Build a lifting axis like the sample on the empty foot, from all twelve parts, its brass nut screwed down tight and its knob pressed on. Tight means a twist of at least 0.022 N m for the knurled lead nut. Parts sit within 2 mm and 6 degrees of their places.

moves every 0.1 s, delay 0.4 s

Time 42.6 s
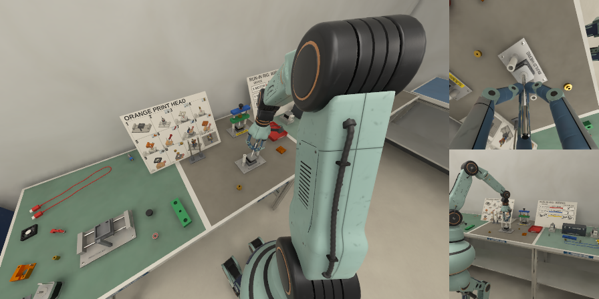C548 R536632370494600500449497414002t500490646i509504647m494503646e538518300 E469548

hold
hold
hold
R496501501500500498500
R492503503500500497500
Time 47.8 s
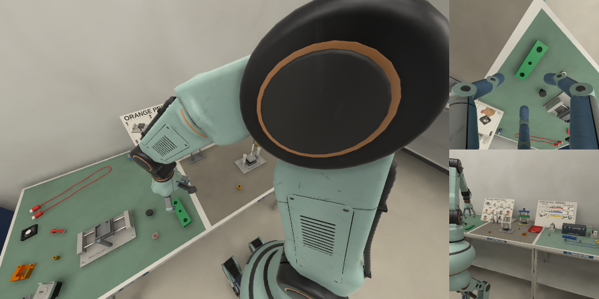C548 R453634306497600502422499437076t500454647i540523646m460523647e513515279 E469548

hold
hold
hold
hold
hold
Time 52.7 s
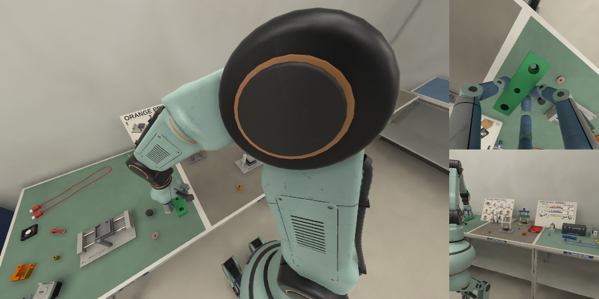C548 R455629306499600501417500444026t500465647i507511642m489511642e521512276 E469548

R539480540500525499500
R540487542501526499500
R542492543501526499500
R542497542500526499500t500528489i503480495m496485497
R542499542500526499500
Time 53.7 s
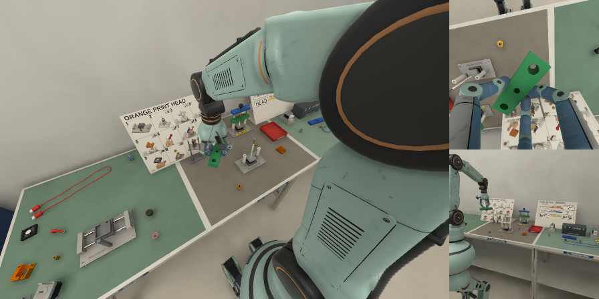C548 R494606345499600500403499525027t500465647i507511642m488510642e534509276 E469548

R542504543501526499500
R539506540501524499500
R535508534501521499500
R525511524501516499500
R514512514501509499500t500528488i504480496
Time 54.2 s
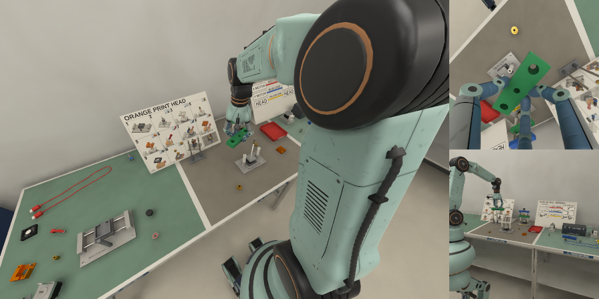C548 R517606368499600499426500568027t500465647i507511642m488510642e534513289 E469548

R506508506
hold
hold
hold
hold
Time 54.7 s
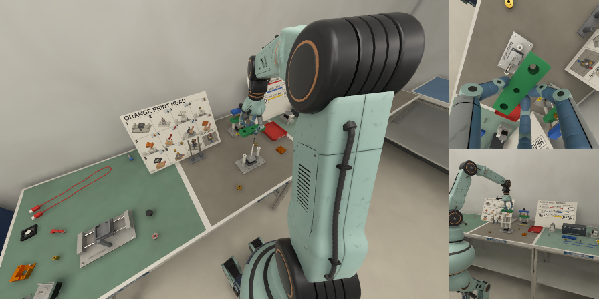C548 R530611381500600500448500586027t500465646i507511642m488510642e536518299 E469548

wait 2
R501501494499499499500
R503503487498497498500
R503504484498496497500
R503503485498496497500
R502505489498497497500
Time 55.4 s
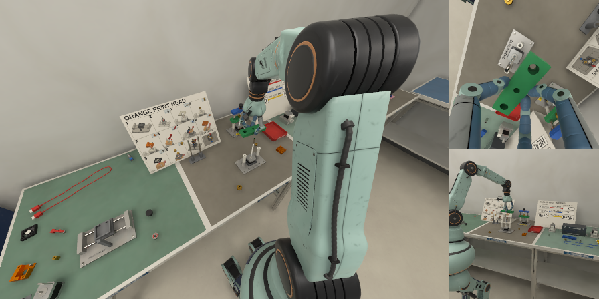C548 R531611381501600500448500586027t500465646i507511642m488510642e536518299 E469548

R501507494
R500508498
R500507500
R500504500
hold
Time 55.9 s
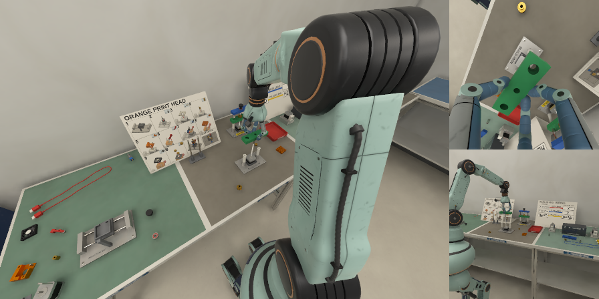C548 R532613374506600497443506582027t500465646i507511642m488510642e536516296 E469548

hold
R500507500
R500516500
R500523500
R500526500
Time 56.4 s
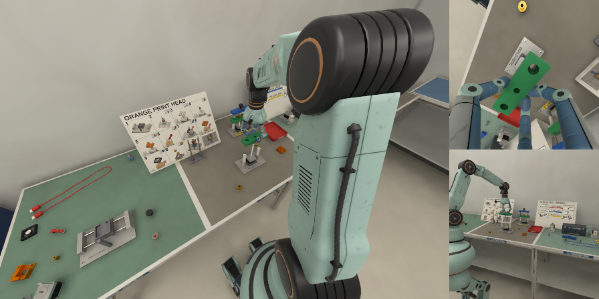C548 R532616374506600497443506582027t500465646i507511642m488510642e536516296 E469548

R500528500
R500527501
R500522500
R500516500
R500508500
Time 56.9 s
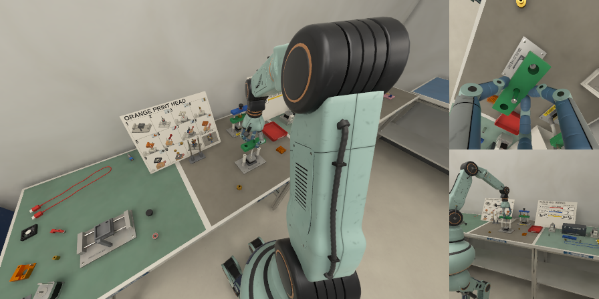C548 R532626374506600497443506582027t500465646i507511642m488510642e535518300 E469548

hold
hold
hold
hold
hold
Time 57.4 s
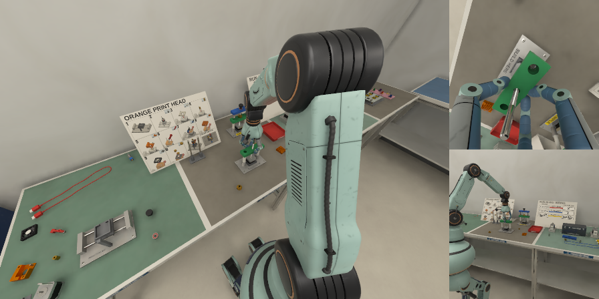C548 R532635374506600497443506582027t500465646i507511642m487510642e534521305 E469548

R500503500499500500500
R500506500499499499500t500522492i501487497m500492498
R500505500t500508498i500496499m499497499
R500502500t500499500i501500500m499500500
Rt500497500i503501500m497501500
Rt500495500i505502501m495502501
Rt500489499i526511503m480509503
Rt500489500i529510504m480509504
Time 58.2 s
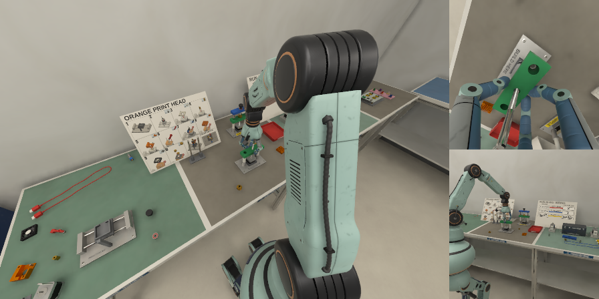C548 R532637374507600496443507582028t500465646i507512642m488511642e534522306 E469548

Rt500496500i522506503m484507503
Rt500504500i509501501
Rt500507501m497501501
Rt500499502i505503502m493503502
Rt500483504i517509504m482510504
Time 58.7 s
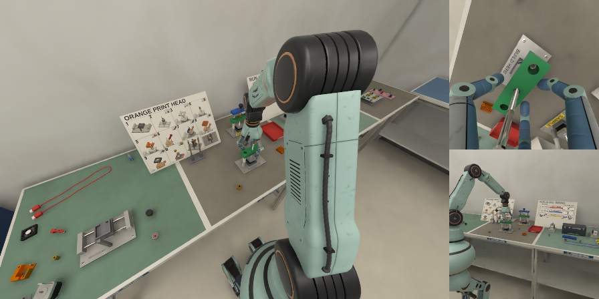C548 R532637374507600496443507582067t500452646i533521646m468520646e534522306 E469548

Rt500468501i525514502m474514502
Rt500467498i527515499m470517498
Rt500480497i522512496
Rt500489497m488507497
Rt500495499
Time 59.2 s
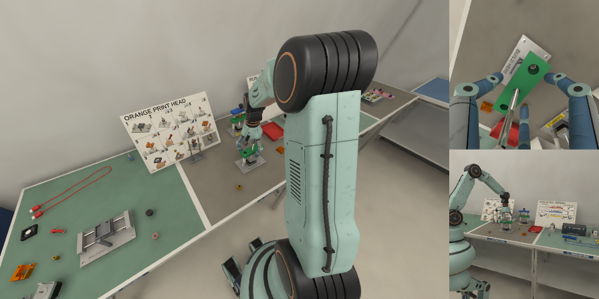C548 R532637374507600496443507582100t500440650i549529650m450529650e534522306 E469548

Rt500496499
Rt500499500i501501500
R500498500t500501500
R500489500
R500478500
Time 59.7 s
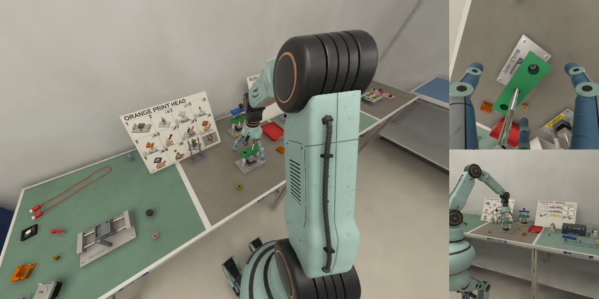C548 R532637374507600496443507582142t500417647i570540646m430541647e534522306 E469548

R500463500
R500454500
R500456499500500502500
R500465500502498504500t500506500i495497500m505497500
R497475503504491504500t500512500i489494500m510494500
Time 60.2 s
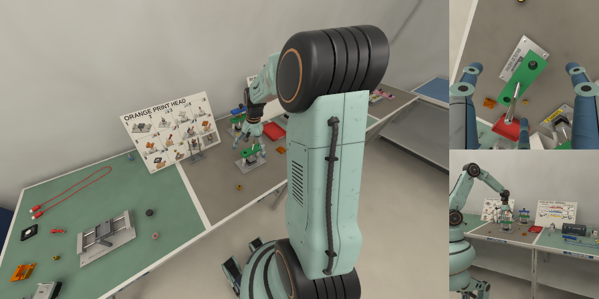C548 R532630374507600496443507582142t500418647i571541646m429541647e535521304 E469548

R493483507505484503500t500512500i490494500m510494500
R488494514508476501500t500509500i490494500m509495500
R484503520510469499500t500506500i490494500m510495500
R482508523513466497500t500505500i490494500m510495500
R482508524516467496500t500505500i490494500m510494500
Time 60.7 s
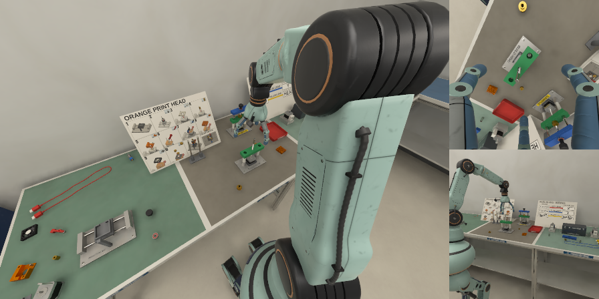C548 R531611375502600501435500576130t500426647i563537647m437536647e536515294 E469548

R483505521519470495500t500507500i490494500m509494500
R484502516520472495500t500508500i490494500m510494500
R483499507520473494500t500508500i490494499m510494500
R484500497518474493500t500508500i490494495m510494496
R488505480510476492500t500509500i490494491m510494491
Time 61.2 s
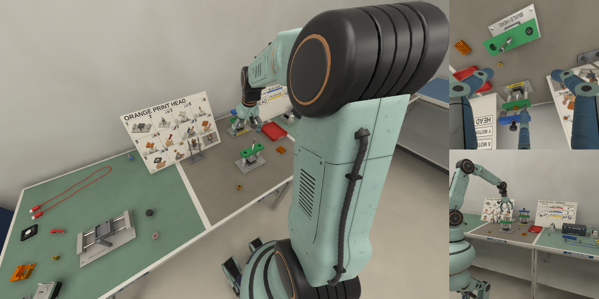C548 R522613388498596528403492522099t500438647i548527647m452528647e534515292 E469548

R493512464501479491500t500509500i489494488m511494487
R497520449492481491500t500510497i490494490m510494489
R501526440486483491500t500512491i495497494m508495494
R503529436482485492500t500512489i497499498m503498498
R505531435479486492500t500512489i497499500m503499500
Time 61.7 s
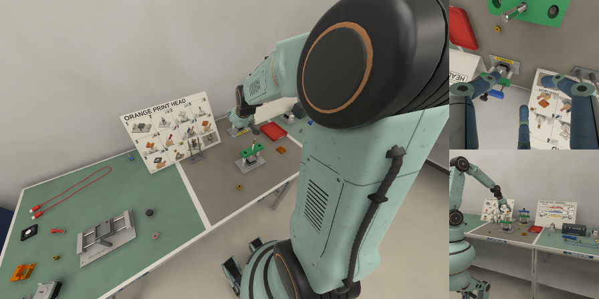C548 R514615382492588546404505474064t500451647i531518638m469518639e535511282 E469548

R506533437479487493500t500510494i499500500m501500500
R505535442481489495500t500505501i494496497m507496497
R504537455485491497500t500495504i499499500m501500500
R502538471490493498500t500498498
R501533485495496499500t500501496
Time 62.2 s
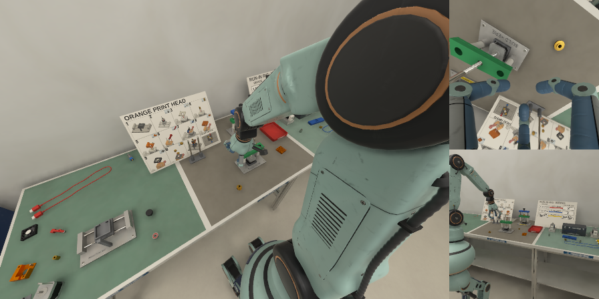C548 R516631347497599515416506446041t500470634i524514633m476514633e535509277 E469548

R500523495t500504496
R500512499t500503499m499500500
Rt500503499i499499499m501499499
Rt500502500i501500500m499500500
Rt500501500
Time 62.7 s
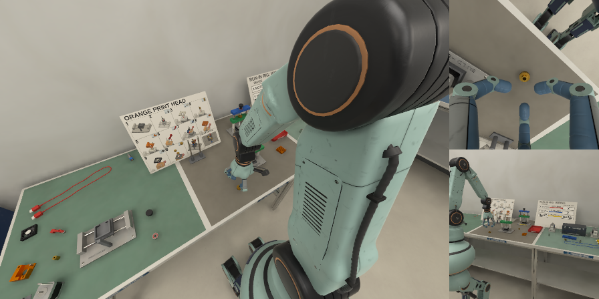C548 R517648333500600500423500436039t500470633i523513633m477514633e532512285 E469548

Ri501501500
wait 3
R501508500
R501517501500500499500
R500525501
R500528500
R500524500
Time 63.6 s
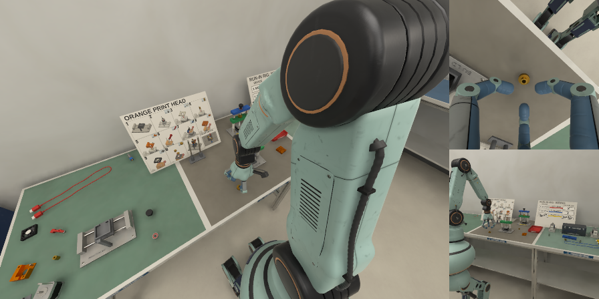C548 R517650333499600500423500437038t500473632i524514632m476514633e531514289 E469548

R500517500t500505500i496498500m504497500
R500509500
R500505499i497498501
Rt500502501i497498501m503498501
Rm503499501
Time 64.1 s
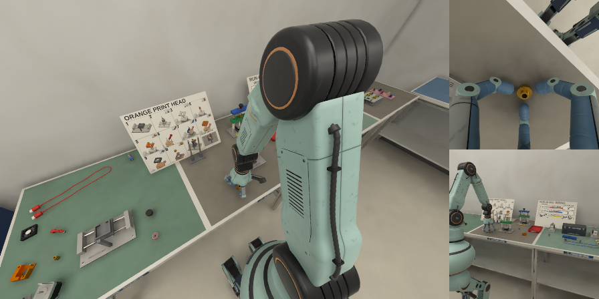C548 R518662333501600500423500437038t500473632i524514632m476514633e527519299 E469548

Rt500502501i497498501m503499501
Rt500502501m503499501
Rt500503501i497498501m503499501
Rm503499502
Rt500499501i500500501m500500501
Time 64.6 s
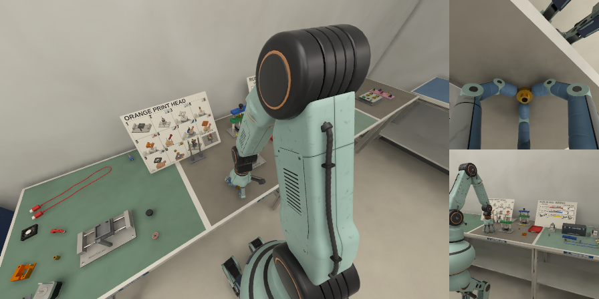C548 R517663333500600500423500437026t500479631i519511631m482510631e527520300 E469548

Rt500502499i496498498m504498498
Rt500505497i492496495m508496495
Rt500506497i491495495m509495495
R500502500t500506498i491495496
R500491500
R500477500
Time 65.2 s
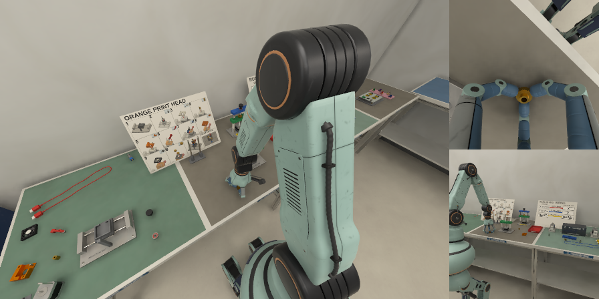C548 R517663333500600500423500437021t500481631i517509631m484509631e527520300 E469548

R501461500
R501450500
R501444503500499500500
R502441506500498499500
R504440511499496499500
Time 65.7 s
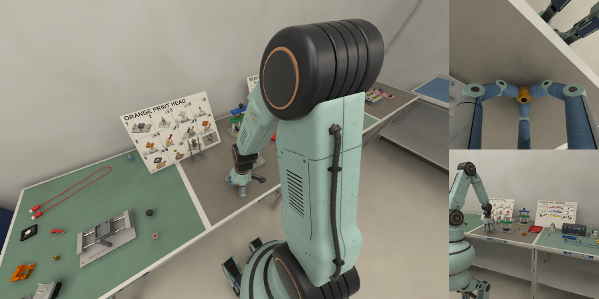C548 R518657333500600500423500437019t500482631i516509631m485508631e530515291 E469548

R506442517499494500500
R510450526499491500500
R514458536499488500500
R517474546499485499500
R520489553500482499500
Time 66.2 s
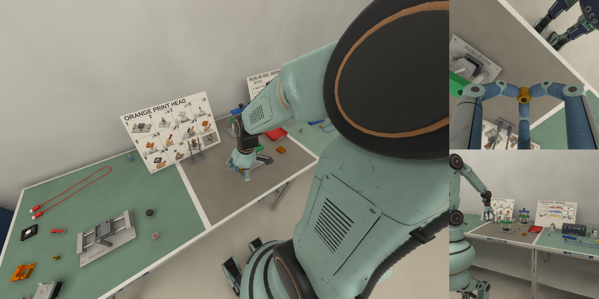C548 R519629336501600501425501434019t500482631i515509631m485508631e536508273 E469548

R520501553500482500500
R518507547500484500500
R513511532500489500500
R507512518501494500500
R503508508
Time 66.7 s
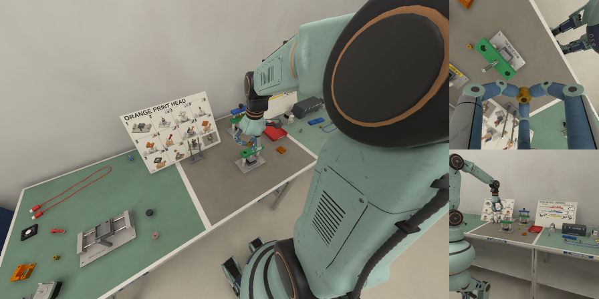C548 R526610356500600500443500418019t500482631i515509631m485508631e537509279 E469548

R501503502501499499500
hold
hold
hold
hold
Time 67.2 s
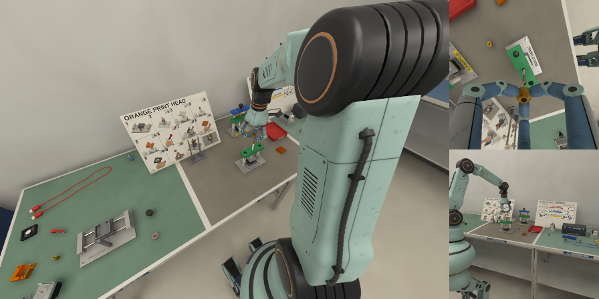C548 R532615371500600499458499409019t500482631i515509631m485508631e537515293 E469548

hold
R503503500
R506506500
R506507500
R504507500
R501505499
R500503499
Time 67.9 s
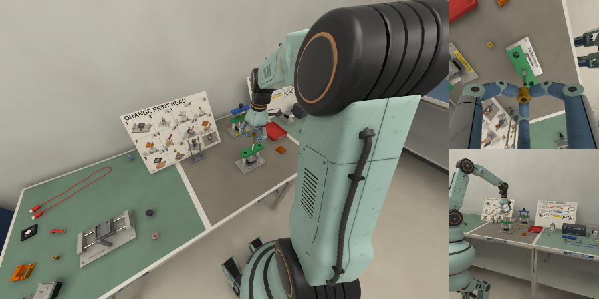C548 R533616371501600500459500409019t500482631i515509631m485508631e537515293 E469548

R499502500
R498502500
R499502500
R500502500
R501502500
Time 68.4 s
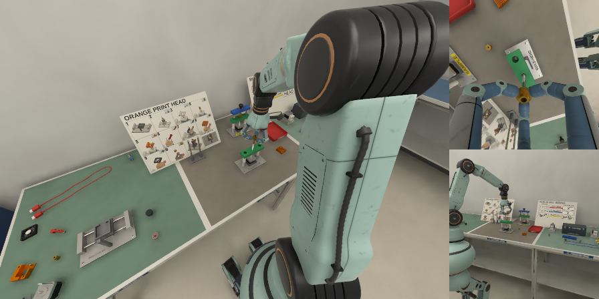C548 R534619371501600500459500409019t500482631i515509631m485508631e537515294 E469548

R501502500
hold
hold
hold
R500507500
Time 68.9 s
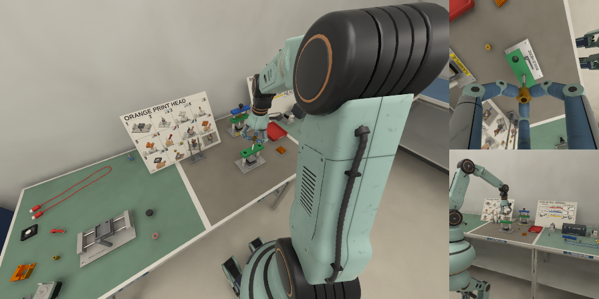C548 R534620371501600500459500409019t500482631i515509631m485508631e537515295 E469548

R500513500
R499513500
R500510500i491496494m508494495
R500509500
R500507500
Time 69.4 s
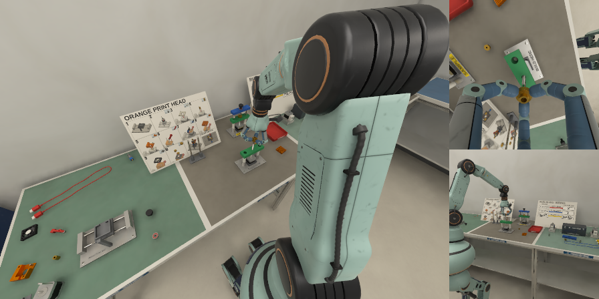C548 R534623371501600500458500409019t500482631i515509631m485508631e537516296 E469548

R500504500
hold
hold
hold
R499502501500524500500
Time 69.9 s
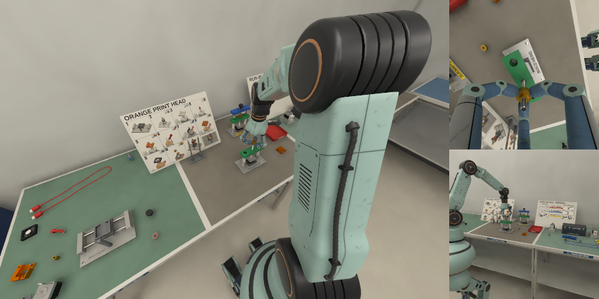C548 R534627371501600500459500409019t500482631i515509631m485508631e536517298 E469548

R499502501500547500500i492496496m508495496
R499502501500556500500t500505497m507496496
R499502501500558500500i493497496
R499502501500558500500
R499502501500558500500
R500502501500558500500
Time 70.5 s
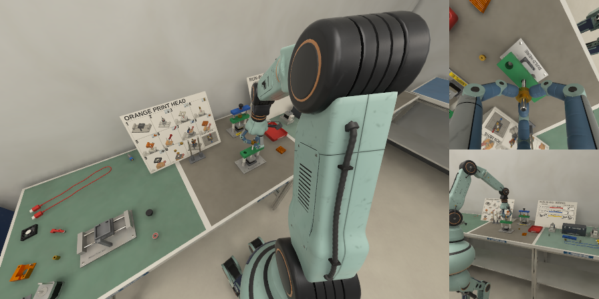C548 R534627371501600500431500428019t500482631i515509631m485508631e536517298 E469548

R500502501500558501500
R500502501500558501500
R500501501500558501500
R500501501500558500500
R500502501500557500500
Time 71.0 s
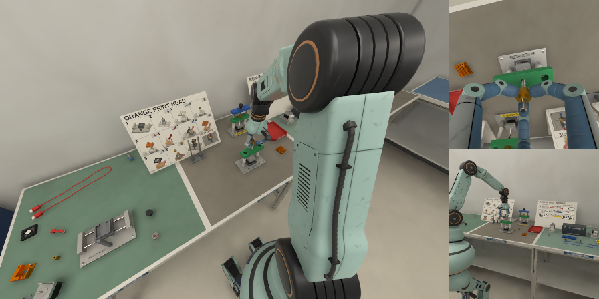C548 R534627372500600499407501537019t500482631i515509631m485508631e537517299 E469548

R501502501500557501500
R501501500500558501500
R501501500500557501500
R501502500500557501500
R501502500500558500500
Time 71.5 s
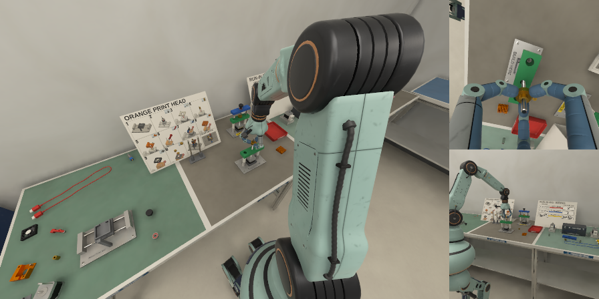C548 R534628372500600499477501597019t500482631i515509631m485508631e537517299 E469548

R501501500500558500500
R500501500500557501500
R500502499500557501500
R500501499500557500500
R500501500500557500500
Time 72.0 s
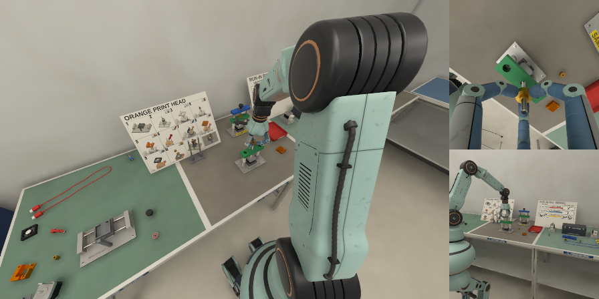C548 R535628372499600500582501557019t500482631i515509631m485508631e537517299 E469548

R500501500500557500500
R500501500500557500500t500503498i495497497m505497497
R499501500500557500500t500501499i498499499m502499499
R499501500500554500500t500499500i501500500m499500500
R500501500500534500500t500497500i503502500m498501500
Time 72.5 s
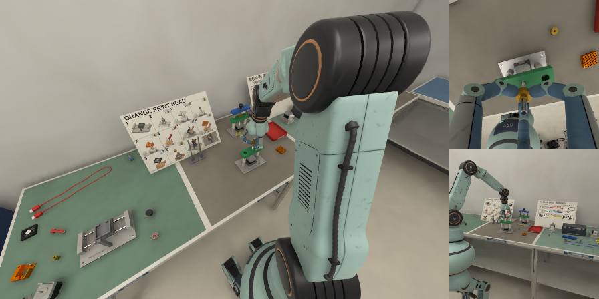C548 R535628371499600501594501465019t500482631i515509631m485508631e537517298 E469548

R500501500500508500500t500495500i504502500m496502500
R500501500500477500500i503502500
R500500500500454500500t500498500
R500500500500444499500t500499501i502501501m498502501
R500500500500442499500m498502501
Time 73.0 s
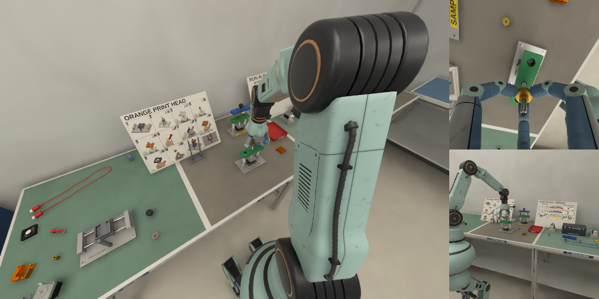C548 R534629371501600501528500404023t500479631i517510631m483509631e537517298 E469548

R500500500499442499500t500499501i502501501
R500500500499441499500
R500500500500442500500
R500500500500442500500
R500499500500442499500
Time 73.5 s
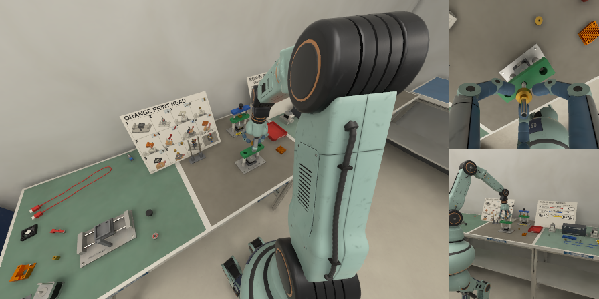C548 R534629371500600501587500451031t500476632i520512631m480511632e537517298 E469548

R500499501499442499500
R500500501499441499500
R500500500500442500500
R500500500500442500500
R500500500500442499500
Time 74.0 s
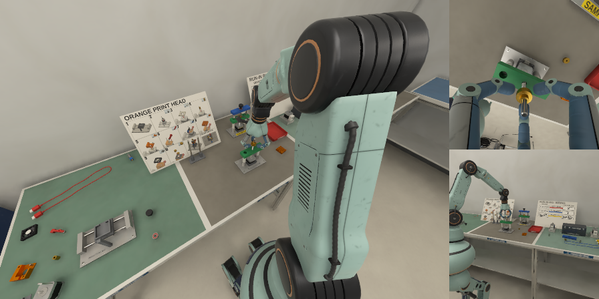C548 R534629371500600501576499565033t500475632i521512632m479512632e537517298 E469548

R500500500500442499500
R500500500499442499500
R500500500499442499500
R500500500500442500500
R500500500500442500500
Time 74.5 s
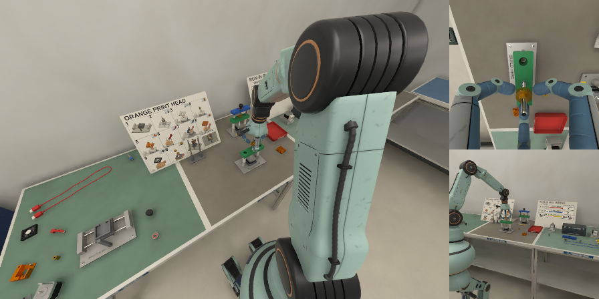C548 R534629371500600501489499599033t500475632i521512632m479512632e537517298 E469548

R500500500500441499500
R499500501500442499500
R499500500500442500500
R500500500500442500500
R501500500500441499500t500506500i496498500m504498500
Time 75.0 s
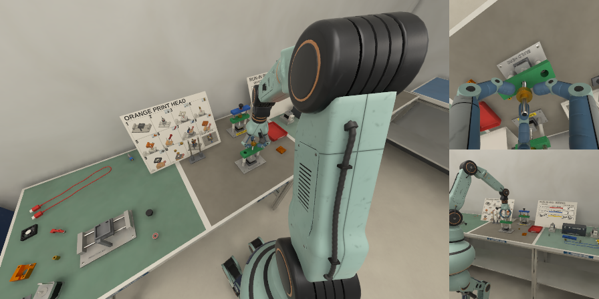C548 R534629371500600500406500535033t500475632i521512632m479512632e537517298 E469548

R500500500500442499500
R499500500500446500500
R500500500500466500500t500503500i496498500m504498500
R501500500500488500500t500503500i501500500m504498500
Rt500503500
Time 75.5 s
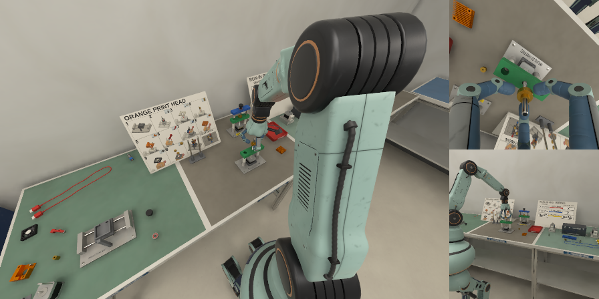C548 R534629371500600500433500425029t500478632i520512632m480511632e537517299 E469548

Rt500499499i499499499m501499499
R500500500500504500500t500501498i495497498m504498497
R500501500500524500500
R500501500500546500500
R500501500500557500500t500503499i495497498m504497498
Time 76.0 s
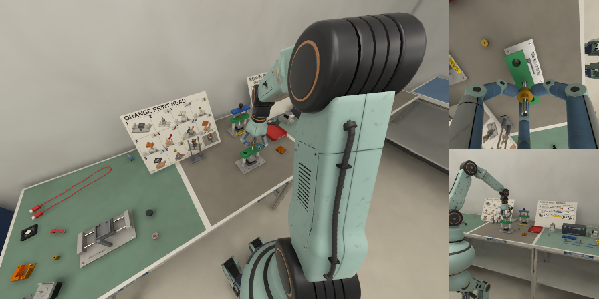C548 R534628371500600500469500405022t500483633i518511632m484509633e537517299 E469548

R500500500500558500500t500503498i495497497m505497497
R500500500500558501500t500504498i494497497m506496497
R500501501500558501500i493496496m507496496
R500501501500559500500t500505497i492496495m507496495
R500500500500558500500
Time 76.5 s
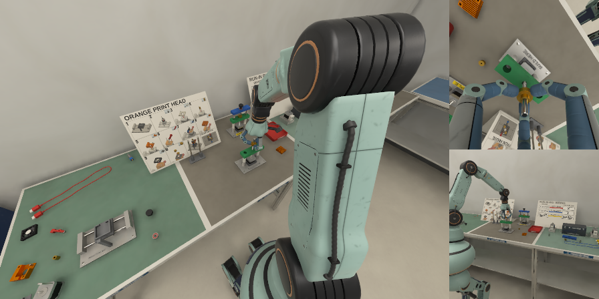C548 R534629371500600500416500446020t500482632i517509632m485509632e537517299 E469548

R500501500500559501500
R500501500500558501500
R500500500500558500500m507496496
R500500500500559500500
R500501500500558501500
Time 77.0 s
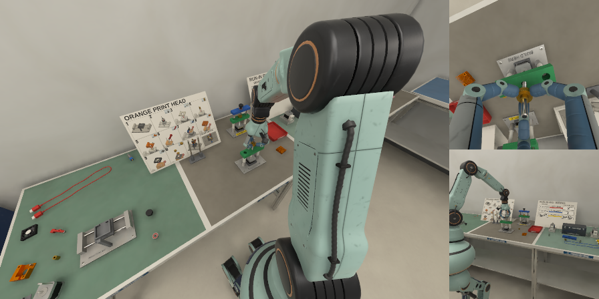C548 R534629371500600500414500551019t500482631i516509631m485508631e537517299 E469548

R500501500500559501500
R500500500500558501500
R500500501500558500500
R500501501500559500500
R500501500500559501500
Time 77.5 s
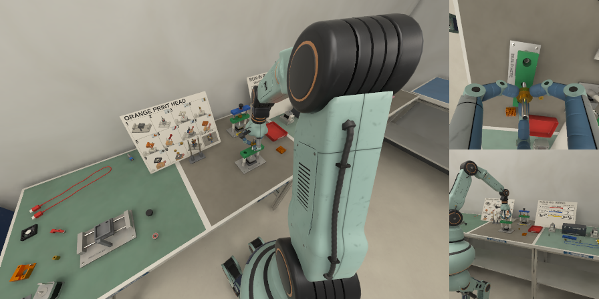C548 R534630371500600500495500600019t500483631i516509631m485508632e537518299 E469548

R500501499500558501500
R500501500500558500500
R500501501500559500500
R500501500500559500500
R500501500500558500500
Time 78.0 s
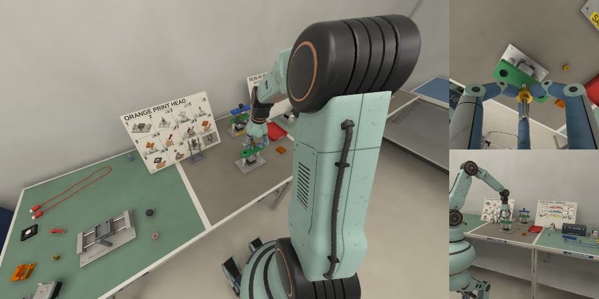C548 R534630371500600500586500550019t500483631i516509631m485508632e537518299 E469548

R500501500500558500500t500503499i495496497m505496497
R500501500500558500500t500501499i498499499m502499499
R500501500500554500500t500499500i501501500m499501500
R500500501500535500500t500497500i503502500m498502500
R500500501500509500500t500495500i504502500m496502500
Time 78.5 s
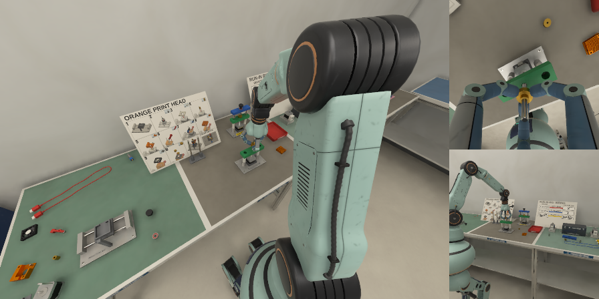C548 R534630371500600500584500446019t500483631i516509631m485508632e537518300 E469548

R500500500500477500500t500494500i505503500m495503500
R500500500500453500500t500496501i503502501m495503501
R500500500500444500500
R500500500500443500500m499501501
R500500500500441500500
